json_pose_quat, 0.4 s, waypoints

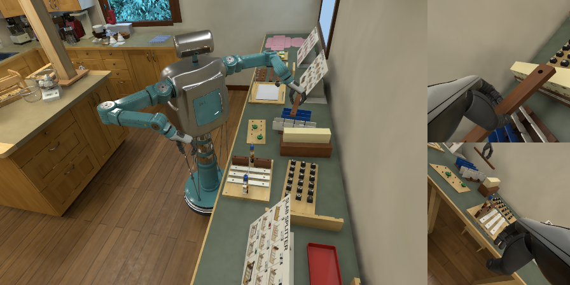R 358 -309 1075, 0 0 -100, 71 70 0, 33, tips 15 23 124, 22 70 125, 4 71 125. L 466 415 1094, 3 2 -100, -88 -47 -3, 24, tips 16 -26 125, 21 -65 125, 4 -65 125. Base. Camera 1231 -720 1893, -65 43 -63, 61 79 -9
{"right": {"position": [0.358, -0.309, 1.075], "rotation": [0.001, 0.385, 0.923, 0.002], "gripper": 0.033, "thumb": [0.015, 0.023, 0.124], "index": [0.022, 0.070, 0.125], "middle": [0.004, 0.071, 0.125]}, "left": {"position": [0.466, 0.415, 1.094], "rotation": [0.013, -0.857, 0.515, -0.007], "gripper": 0.024, "thumb": [0.016, -0.026, 0.125], "index": [0.021, -0.065, 0.125], "middle": [0.004, -0.065, 0.125]}, "base": [0.000, 0.000, 0.000]}

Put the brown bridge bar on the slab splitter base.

{"right": {"position": [0.358, -0.309, 1.074], "index": [0.022, 0.070, 0.126]}, "left": {"position": [0.448, 0.334, 1.097], "rotation": [0.012, -0.824, 0.567, -0.009], "gripper": 0.009, "thumb": [0.018, -0.055, 0.115], "index": [0.020, -0.049, 0.119], "middle": [0.005, -0.053, 0.120]}}
